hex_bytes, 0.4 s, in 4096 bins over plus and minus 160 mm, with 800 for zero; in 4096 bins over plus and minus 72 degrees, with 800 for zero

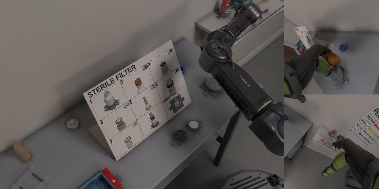R 653 681 1058, 0 100 0, -60 0 80, 96, tips 15 -12 123, 21 106 124, 4 106 125, -13 107 122, -28 104 102. L 302 831 947, -1 100 2, 99 1 10, 47, tips 15 -19 124, 21 -82 126, 4 -80 125, -12 -76 122, -27 -78 109. Base. Camera 1792, 0 76 65, 100 0 0

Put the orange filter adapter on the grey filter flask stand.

7FE7FA7FE8008008000008008008008008008008008008008008008008008008005188D97DA806800546A9E7F07FF7FE800800800800800800800800800800800800800800800
